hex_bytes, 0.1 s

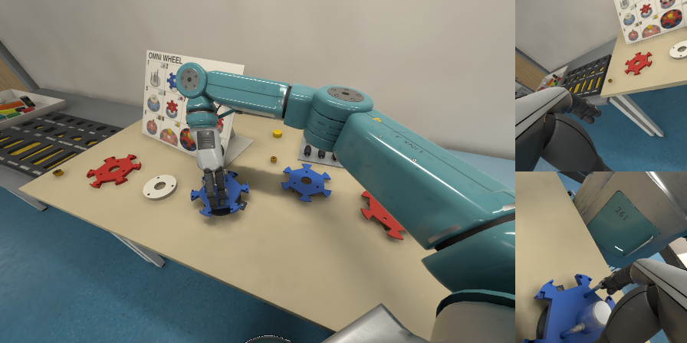R -97 317 281, -2 100 -1, 16 -1 -99, 96, tips 15 -13 122, 24 102 125, 7 106 125. L -482 114 -61, 0 100 0, 38 0 -92, 96, tips 15 12 123, 21 -106 124, 4 -106 125. Base. Head -23 44. Camera 382, 0 70 72, 100 0 0

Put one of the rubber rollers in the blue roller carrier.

7FC800759800800800000800800800800800800800800800800800800800800800000800800800800800800800800800800800800800800
